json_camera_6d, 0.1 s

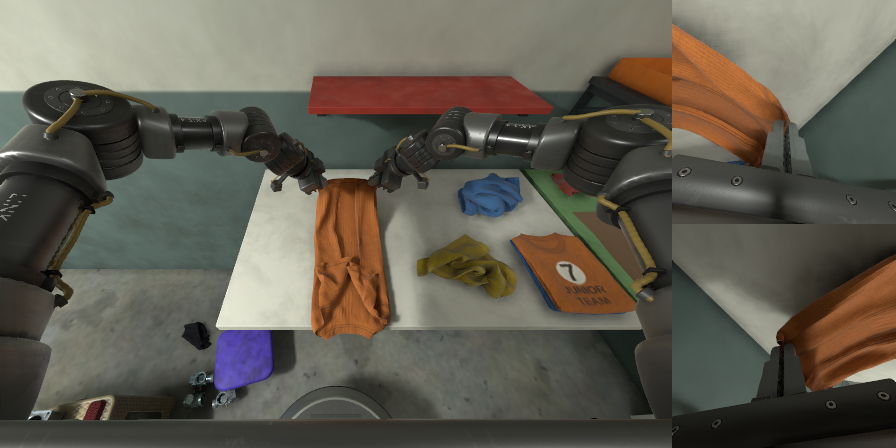R 113 -133 735, -40 15 90, -25 93 -26, 3. L -39 -127 729, 40 14 91, -26 -93 26, 4. Base. Head 0 49. Camera 1391, 0 -66 -75
{"right": {"position": [0.113, -0.133, 0.735], "rotation": [0.883, 0.329, 0.336, -0.247, 0.932, -0.264], "gripper": 0.003}, "left": {"position": [-0.039, -0.127, 0.729], "rotation": [-0.880, 0.342, 0.330, -0.264, -0.929, 0.259], "gripper": 0.004}, "base": [0.000, 0.000, 0.000], "head": [-0.002, 0.850]}

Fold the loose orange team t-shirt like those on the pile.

{"right": {"position": [0.111, -0.134, 0.697], "rotation": [0.906, 0.271, 0.324, -0.198, 0.950, -0.242], "gripper": 0.003}, "left": {"position": [-0.039, -0.126, 0.692], "rotation": [-0.908, 0.283, 0.310, -0.214, -0.948, 0.237], "gripper": 0.004}, "base": [0.000, 0.000, 0.000], "head": [-0.002, 0.850]}
